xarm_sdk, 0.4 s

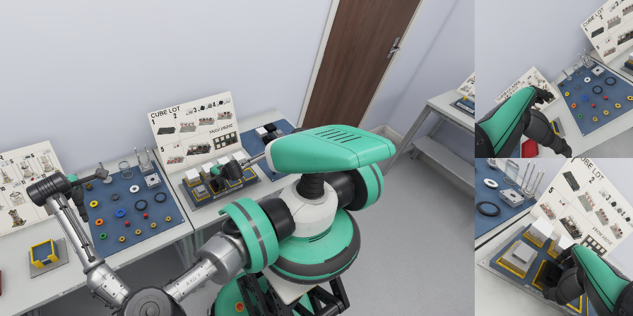R 433 91 63, 1 -1 -100, 100 0 1, 28, tips 15 17 124, 15 76 125, 7 45 62, -10 42 56, -22 41 51. L 369 565 332, -1 0 -100, -100 1 1, 96, tips 15 12 123, 21 -106 124, 4 -106 125, -13 -107 122, -28 -104 102. Base. Camera -225 442 1017, 57 -39 -72, -51 -86 6
right.set_servo_cartesian([432.5, 90.8, 63.2, 179.5, 0.5, 90.1])
right.set_gripper_position(252)
right.move_thumb(15.2, 17.1, 124.3)
right.move_index(15.2, 76.0, 125.3)
right.move_middle(6.6, 44.9, 62.5)
right.move_ring(-10.1, 42.0, 56.3)
right.move_little(-21.7, 41.4, 51.3)
left.set_servo_cartesian([369.3, 565.3, 332.1, 179.6, 0.1, -90.3])
left.set_gripper_position(850)
left.move_thumb(15.1, 12.0, 123.1)
left.move_index(21.1, -105.7, 124.2)
left.move_middle(4.0, -106.2, 125.3)
left.move_ring(-12.5, -106.9, 121.5)
left.move_little(-28.1, -104.4, 102.2)
base.move(0.0, 0.0, 0.0)

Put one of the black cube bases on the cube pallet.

right.set_servo_cartesian([432.4, 90.5, 63.6, 179.5, 0.5, 90.1])
right.set_gripper_position(274)
right.move_thumb(15.2, 15.8, 124.3)
right.move_index(15.2, 78.6, 125.3)
right.move_middle(6.6, 45.0, 62.4)
right.move_ring(-10.6, 41.5, 56.7)
right.move_little(-21.3, 41.5, 51.2)
left.set_servo_cartesian([369.2, 565.2, 332.2, 179.6, 0.1, -90.3])
